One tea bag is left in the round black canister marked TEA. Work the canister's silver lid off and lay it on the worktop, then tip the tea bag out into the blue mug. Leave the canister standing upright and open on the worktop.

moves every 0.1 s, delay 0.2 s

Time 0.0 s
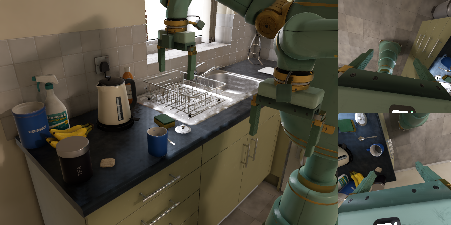C525 R504560445499600500571501429110e524489512 L558575370499600500429499570110e620512334

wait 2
R500499497497501499500
R500499493494503498500e501503504
R500498489490505496500e501505506
R499495484486507495500e502507509 L501499500
R497492479481509494500e503510514
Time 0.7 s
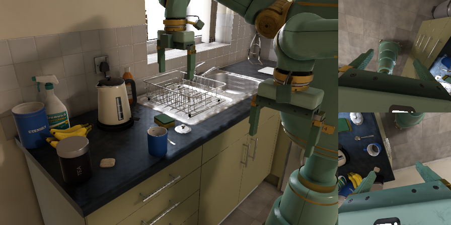C525 R504560442502600492568493427110e525491514 L557575370499600500429500570110e620512334

R494488474476512492500e503513514
R490483469472515491500e503516516
R485476466468518490500e503519516
R479467465465521488500e503523517
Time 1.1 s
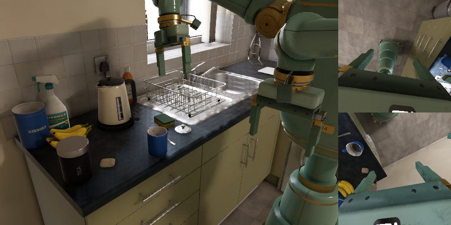C525 R502556433508593465556467424110e525494517 L558575370499600500429499570110e620512334

R470459468462525486500e502528516
R460453473460528485500e502531515
R449449481458530483500e501532512
R438448493457533481500e501535510
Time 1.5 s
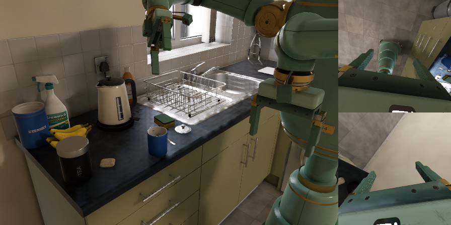C525 R492542419503563423523424439110e527502524 L558575370499600500429499570110e620512333

R429453506458535478500
R424463518459537475500
R421477529460538473500
R422494538463538471500
